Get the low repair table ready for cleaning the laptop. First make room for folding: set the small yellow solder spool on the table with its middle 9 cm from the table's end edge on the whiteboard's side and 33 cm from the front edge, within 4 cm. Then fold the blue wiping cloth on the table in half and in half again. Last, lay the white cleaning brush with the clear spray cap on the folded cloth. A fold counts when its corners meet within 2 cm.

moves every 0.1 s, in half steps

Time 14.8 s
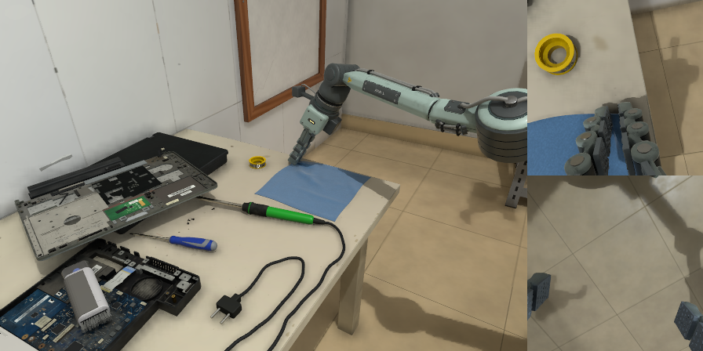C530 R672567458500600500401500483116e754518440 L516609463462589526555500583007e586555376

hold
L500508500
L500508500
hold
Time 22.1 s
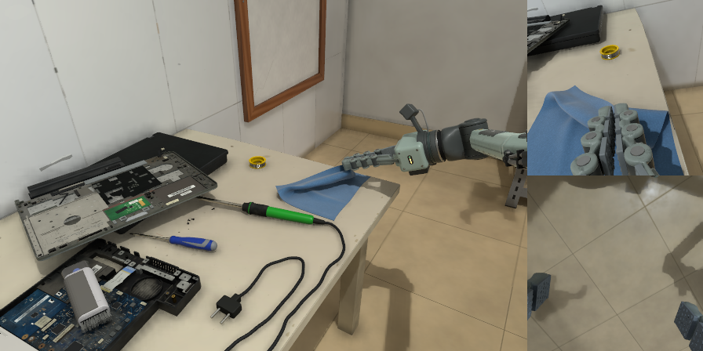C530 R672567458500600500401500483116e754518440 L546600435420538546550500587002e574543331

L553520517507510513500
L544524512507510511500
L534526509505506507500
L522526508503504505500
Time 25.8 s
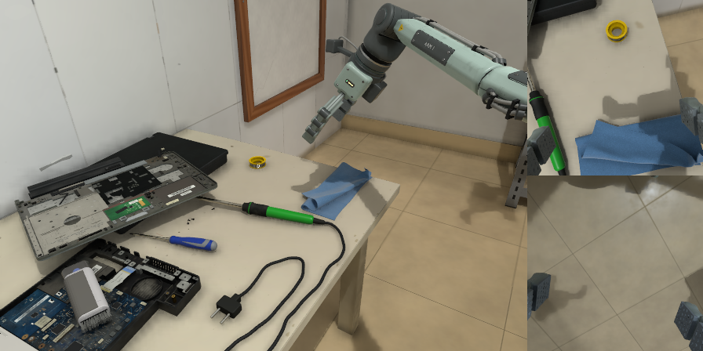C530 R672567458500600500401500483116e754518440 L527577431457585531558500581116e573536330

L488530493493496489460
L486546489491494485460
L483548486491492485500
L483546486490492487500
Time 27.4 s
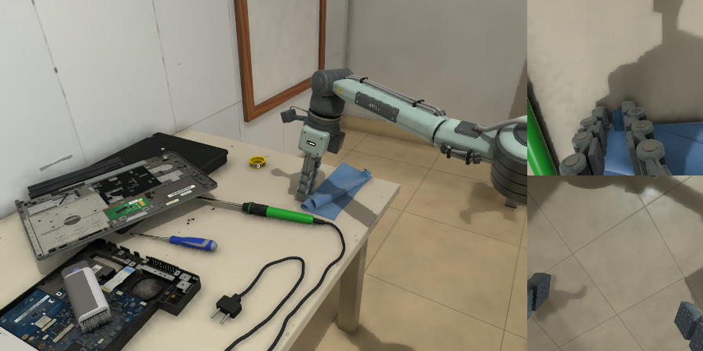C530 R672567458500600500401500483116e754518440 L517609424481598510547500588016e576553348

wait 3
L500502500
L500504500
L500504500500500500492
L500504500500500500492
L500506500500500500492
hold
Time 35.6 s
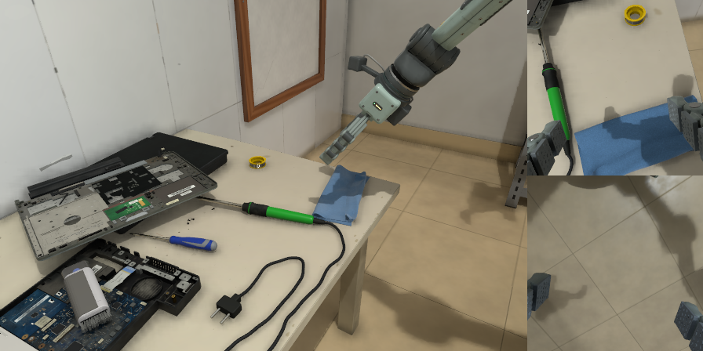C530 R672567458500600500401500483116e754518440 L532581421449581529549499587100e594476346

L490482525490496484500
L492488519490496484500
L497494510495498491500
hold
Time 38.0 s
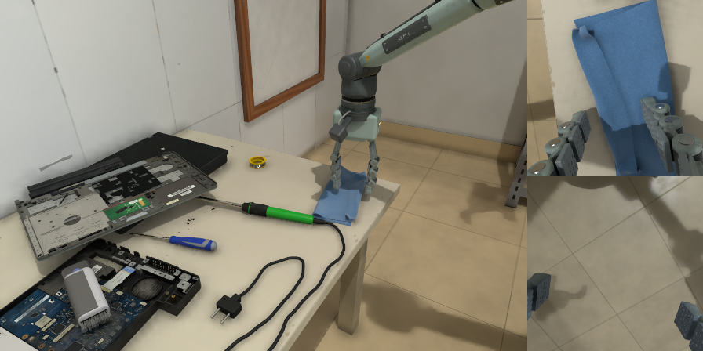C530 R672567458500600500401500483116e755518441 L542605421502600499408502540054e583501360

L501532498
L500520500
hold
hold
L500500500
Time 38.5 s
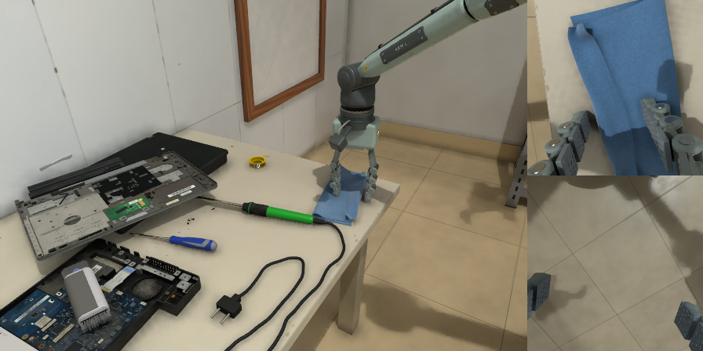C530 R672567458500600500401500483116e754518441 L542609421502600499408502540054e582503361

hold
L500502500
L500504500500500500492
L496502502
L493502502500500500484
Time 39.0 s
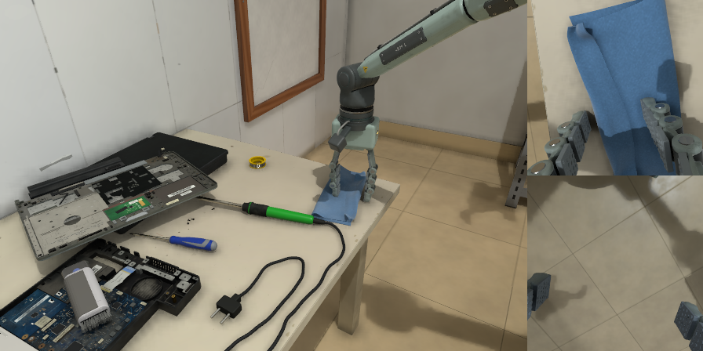C530 R672567458500600500401500483116e754518440 L542609421502600499408502540054e582503362

L493502502
L492502504500500500476
L492502504
L493504502
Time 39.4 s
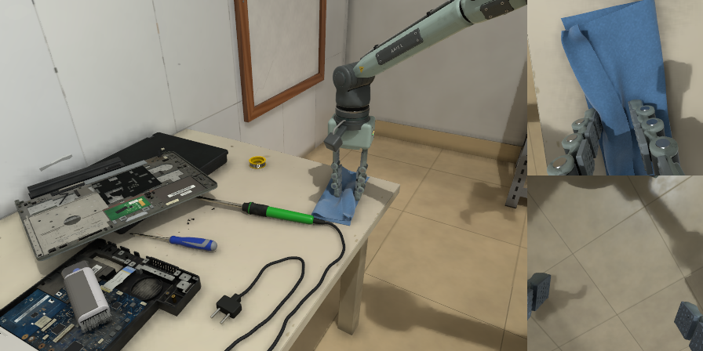C530 R672567458500600500401500483116e754518440 L540609422502600499408502540030e582505363

hold
hold
L500504500
hold
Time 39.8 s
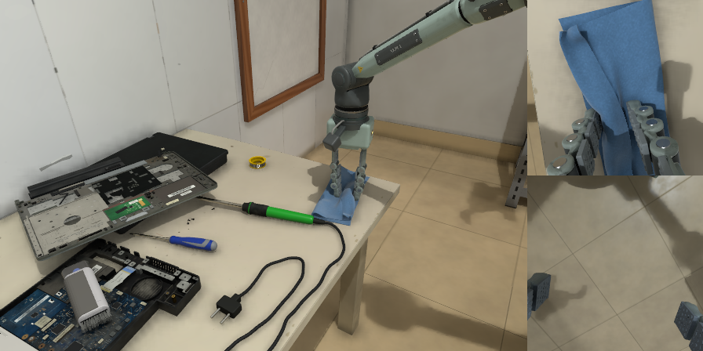C530 R672567458500600500401500483116e754518441 L540609422502600499408502540030e582505363

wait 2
L500504500500500500500
L501506498502500504500
L501506498504500508500
L501506498
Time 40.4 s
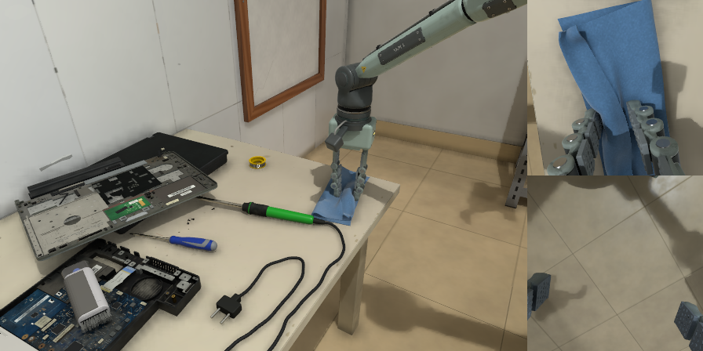C530 R672567458500600500401500483116e754518441 L540609422498600501408498540030e582504362

L501508498500500503506
L497508500
L494508501500500500512
L493508502
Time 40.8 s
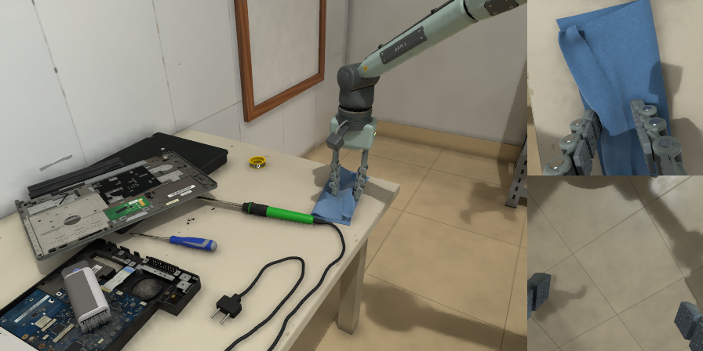C530 R672567458500600500401500483116e754518441 L539609423497600501408497540038e582504362

L494508501500498500511
L493506502
L493506502500500500507
L493506502
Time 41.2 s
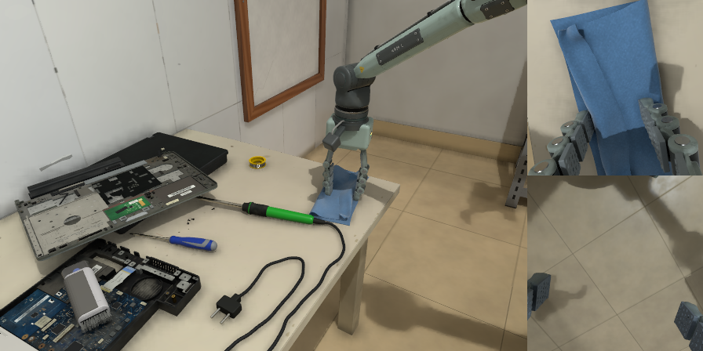C530 R672567458500600500401500483116e754518441 L538609423498600501408498539054e582505363

L494506501
L496508502
hold
hold
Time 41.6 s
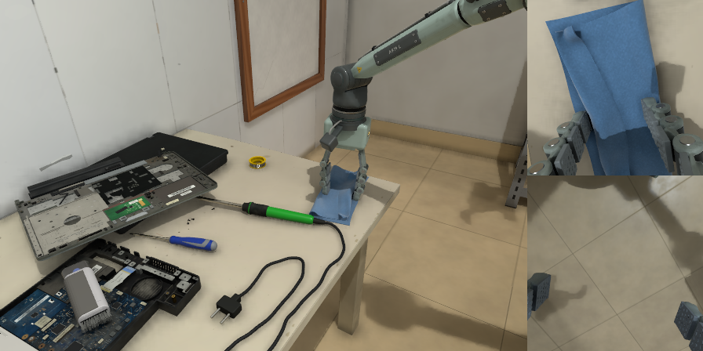C530 R672567458500600500401500483116e754518441 L537609424498600501408498540055e582506364

L497492500
L493482502500500500490
L489480507500500500490
L485486509500500500460
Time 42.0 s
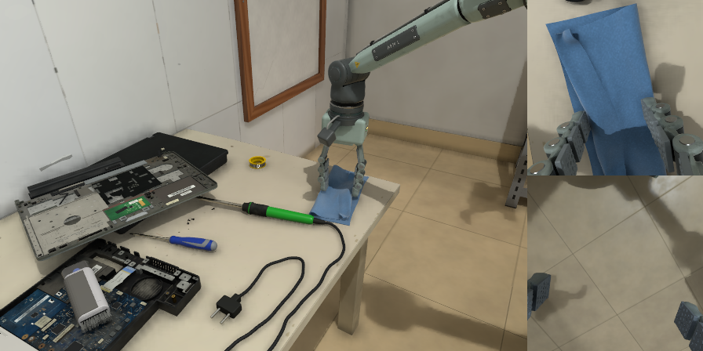C530 R672567458500600500401500483116e754518441 L536606424498600501408498540055e582505363

L484494507498500499460
L482498509500500497460
L487500507500500497468
L492502504
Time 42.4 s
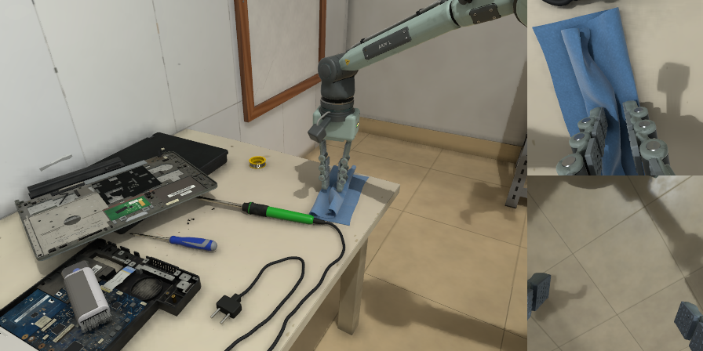C530 R672567458500600500401500483116e754518441 L532606426500600500408500540012e582509366

L496502502
L499504502
L500516500
L500526500
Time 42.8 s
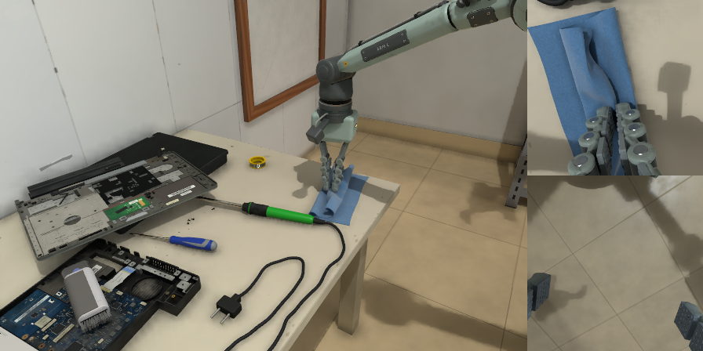C530 R672567458500600500401500483116e754518441 L532607426500600500408500540005e582510367

L500520500
hold
L498506499
hold
hold
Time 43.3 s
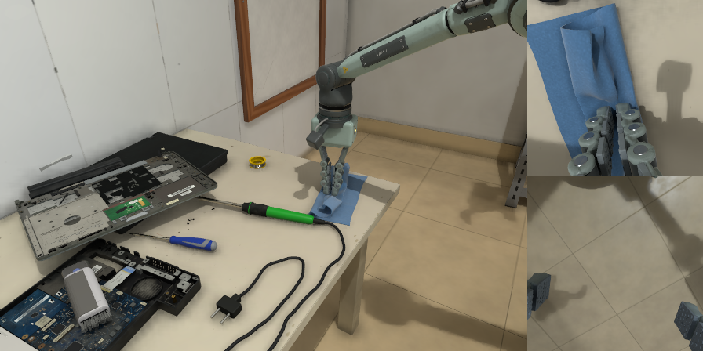C530 R672567458500600500401500483116e754518441 L532609426500600500408500540005e581511368

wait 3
L503506497500500500511
L507506495
L511506493499500502523
L513506493
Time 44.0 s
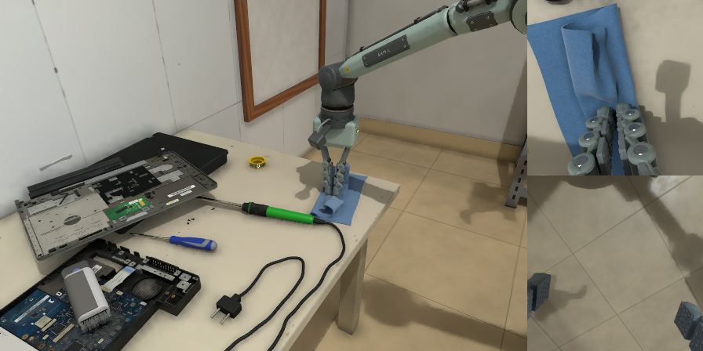C530 R672567458500600500401500483116e754518441 L533609426500600501408500540005e581510367

L515506491498500499535
L513506490
L512506492498500499540
L512508492498500499535
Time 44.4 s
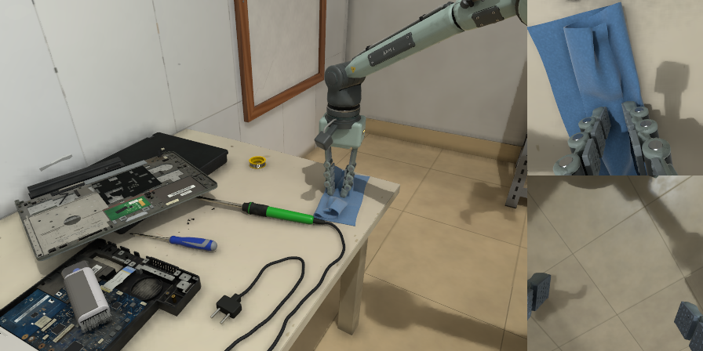C530 R672567458500600500401500483116e754518440 L535609425500600500408500540022e581508365

L513508493498500499534
L513506493
L513506493500500500515
L513506493
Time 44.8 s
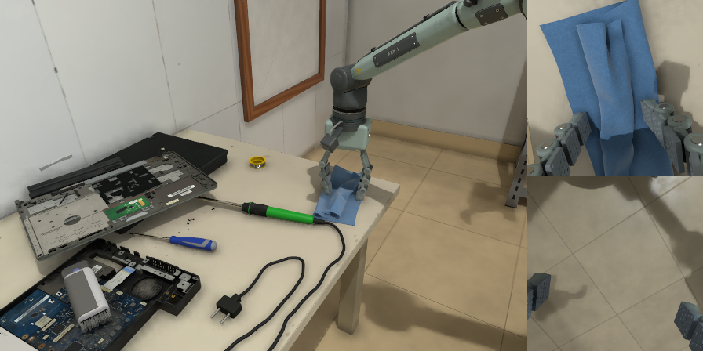C530 R672567458500600500401500483116e754518441 L538610423500600500408500540069e581507363

L509506495
hold
hold
hold
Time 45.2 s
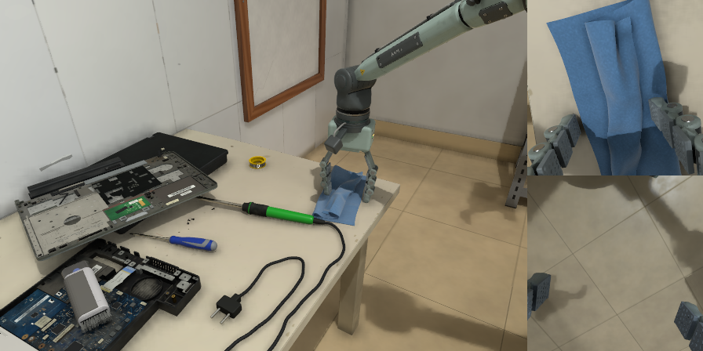C530 R672567458500600500401500483116e754518441 L539610423499600500408499540075e581506362

L501484498
L500464497
L496452492497502500500
L493450484494504501540
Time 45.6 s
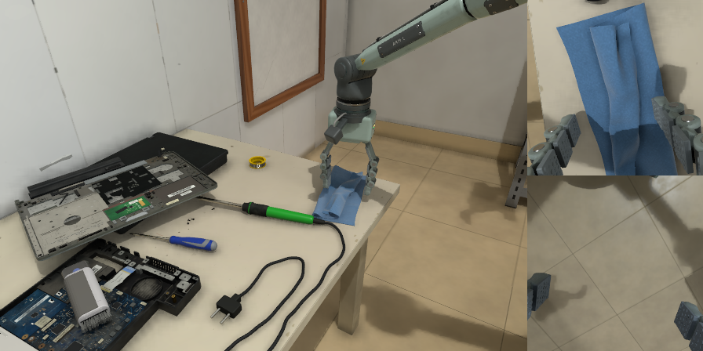C530 R672567458500600500401500483116e754518440 L539604422500600499408500540075e581503360

L483446471489506504540e509472486
L474442456487508507540e510466488
L467436445482510509540e511464486
L467440442481510508540e511470486
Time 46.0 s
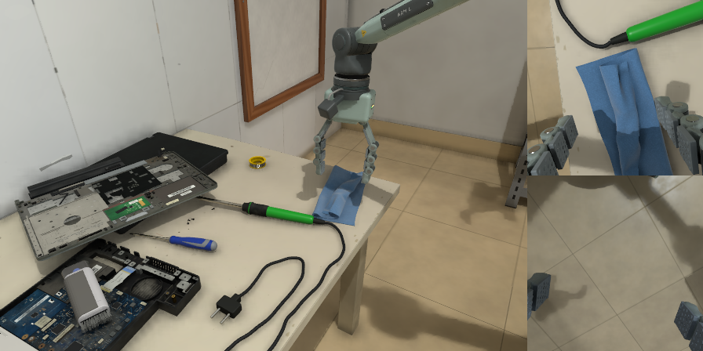C530 R672567458500600500401500483116e754518441 L534591413495599490411500546085e583496356

L479464462486506504500
L493488487
hold
hold
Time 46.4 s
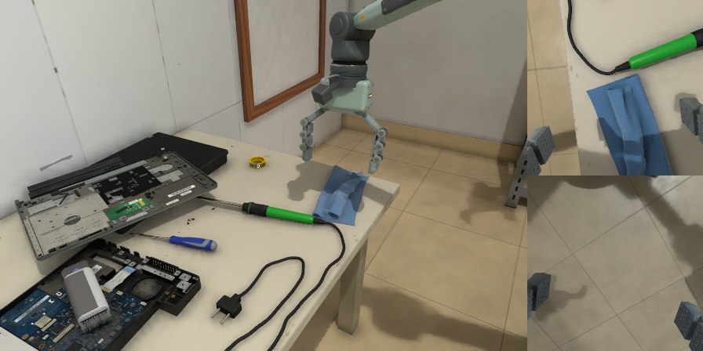C530 R672567458500600500401500483116e754518440 L531586408493599485412501548116e584494355

hold
hold
L499510514504498498460
L497518529507496498460
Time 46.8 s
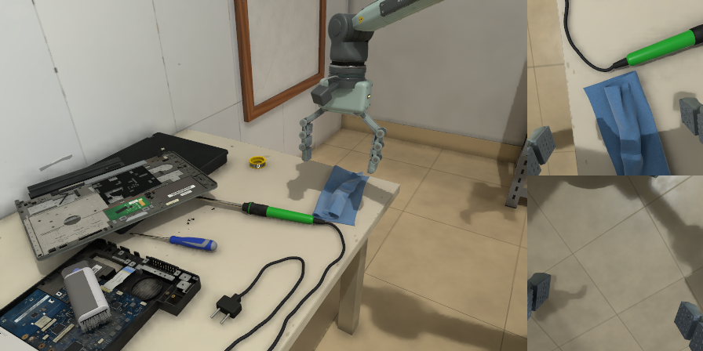C530 R672567458500600500401500483116e754518440 L531588410494599486412501547116e584495355

L498524532508496496460
L498522532508496496500
L496522533510494498460
L496522533510494498460
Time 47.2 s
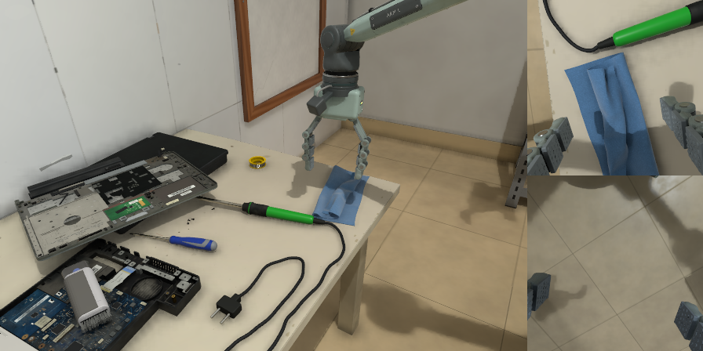C530 R672567458500600500401500483116e754518440 L531593417496600492410500543081e583500360

L496520533508496496460
L496522533508496496460
L497522529508496496460
L497524523508496496460
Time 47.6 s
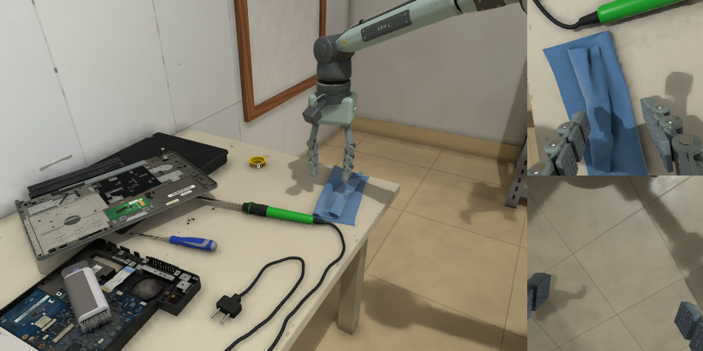C530 R672567458500600500401500483116e754518440 L530597423500600496409501541054e582506364

L498526519507498498460
L498528512504498501460
L499528504e501508511
L500530503
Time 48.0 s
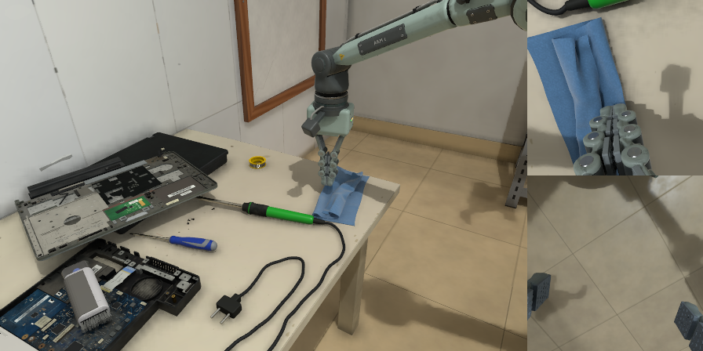C530 R672567458500600500401500483116e754518440 L530604426500600500408500539000e582509367

L500530500
L500528500
L500518500
hold
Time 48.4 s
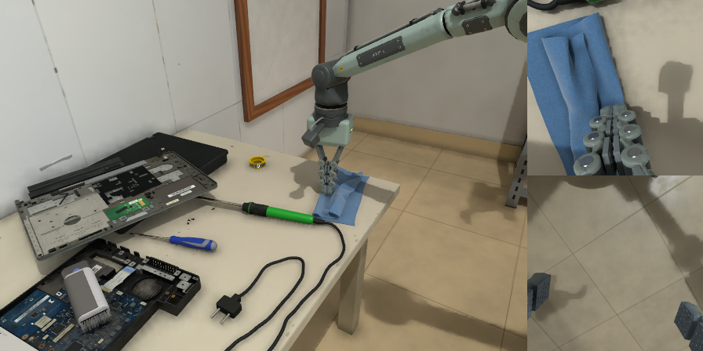C530 R672567458500600500401500483116e754518440 L530609426500600500408500539000e581512368

hold
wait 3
L500502500
L501504498500500500513
L505506497
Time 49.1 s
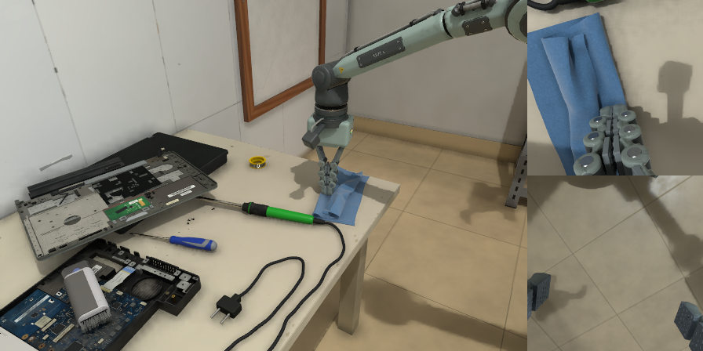C530 R672567458500600500401500483116e754518440 L530609426500600500408500539000e581512368

L508506496500500500524
L511506496
L512506494498500499531
L512510494
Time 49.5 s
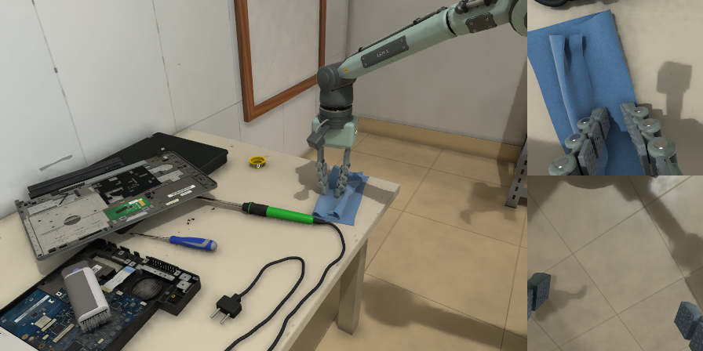C530 R672567458500600500401500483116e754518441 L532609425500600500408500539032e581511367

L511508493500500500517
L515508491
L513506493500500497514
L513506493
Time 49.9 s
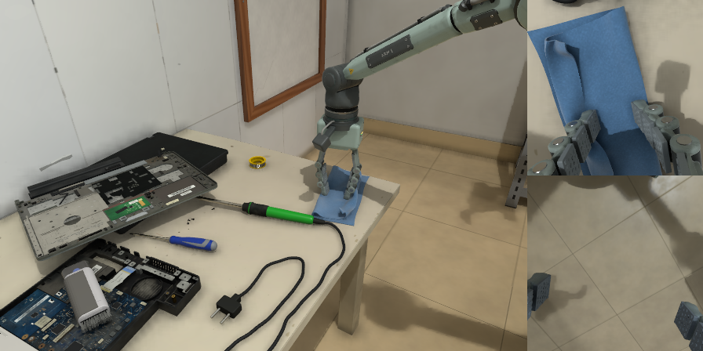C530 R672567458500600500401500483116e754518441 L535610424500600500408500539054e581509365

L511508493498500499515
L513508493
L512508494500500500515
L513506493
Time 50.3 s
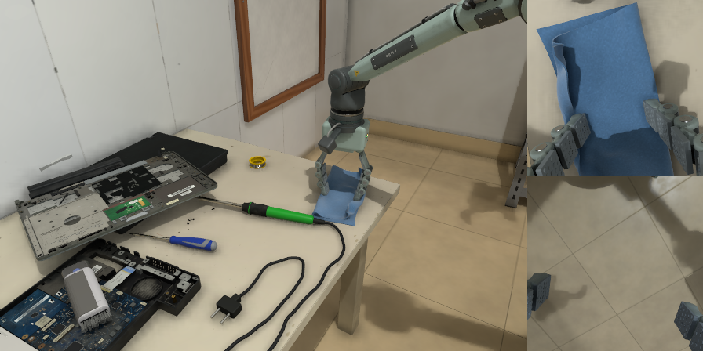C530 R672567458500600500401500483116e754518440 L537611423500600500408500540076e581508363

L511506493
L507504495498500499497
hold
hold
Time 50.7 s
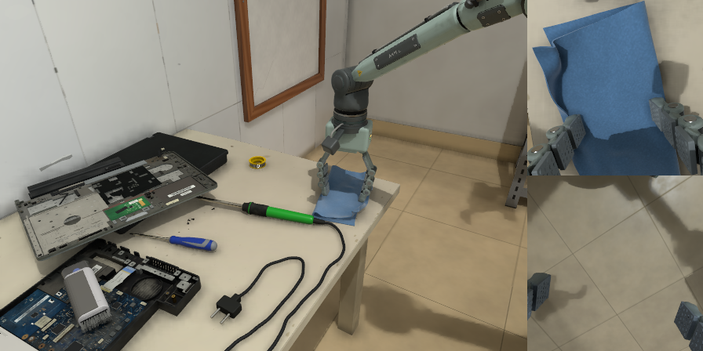C530 R672567458500600500401500483116e754518440 L538610422500600500408500540076e581507362

L501506498500500497496
L501506498
hold
L501508498498500499500
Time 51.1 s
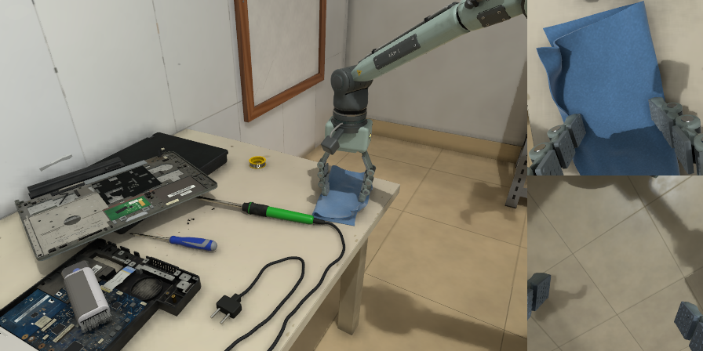C530 R672567458500600500401500483116e754518440 L538610422500600500408500540074e581507362

hold
hold
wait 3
L504508498498500499509
L505510497
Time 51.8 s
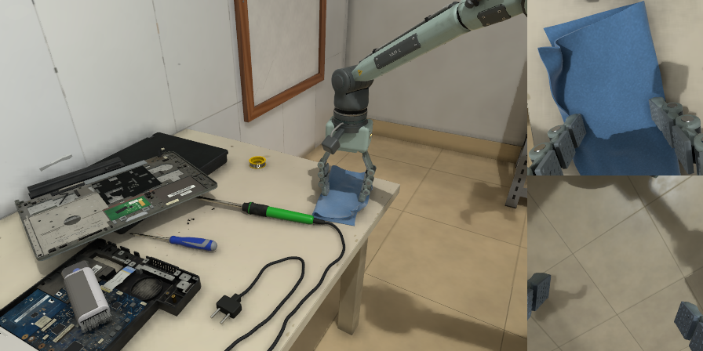C530 R672567458500600500401500483116e754518440 L538610422499600500408499540074e581507362

L509512495500500497516
L511512493500500497500
L509510495
hold
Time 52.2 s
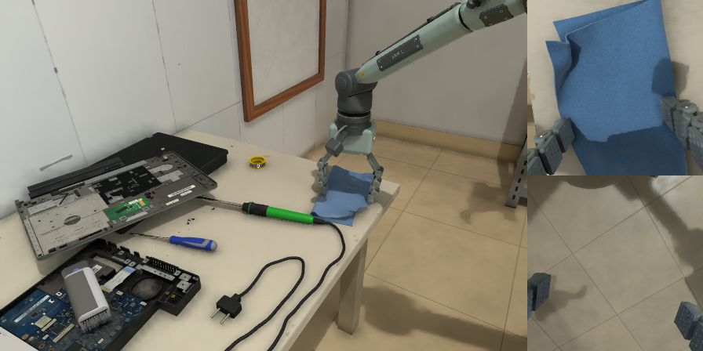C530 R672567458500600500401500483116e754518440 L540611422500600500408500540091e581506361

hold
hold
hold
L500480500
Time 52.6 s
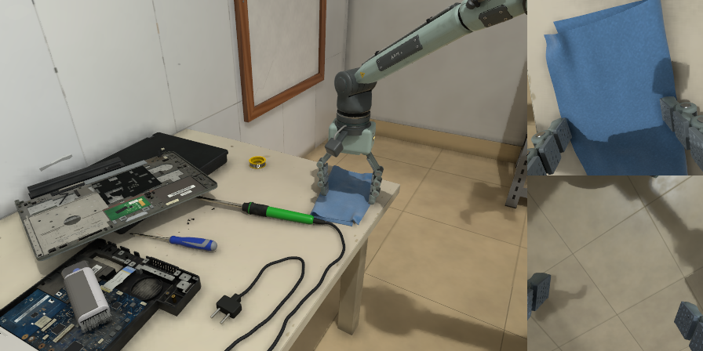C530 R672567458500600500401500483116e754518440 L540611421500600500408500540092e581506361

L500458497
L498446493499500502500
L494446485496502502524
L487444474489506504500e510468490
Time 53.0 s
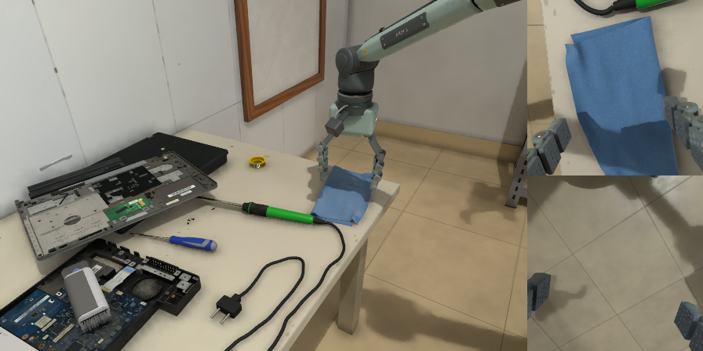C530 R672567458500600500401500483116e754518440 L539599419499600498409500541092e581501357

L482440462485508506500e513464493
L478436451482510509500e516460487
L477440446482510509500e514464486
L485464465488506506500e509478495
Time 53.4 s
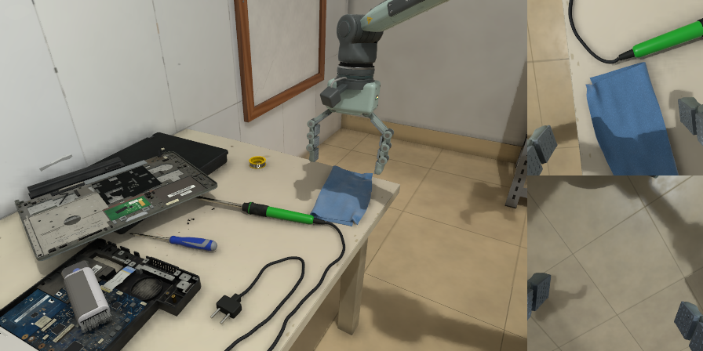C530 R672567458500600500401500483116e754518440 L534586409492599487412500547116e584493353

L494488488493502502500e503494503
hold
hold
L502508507501518498460
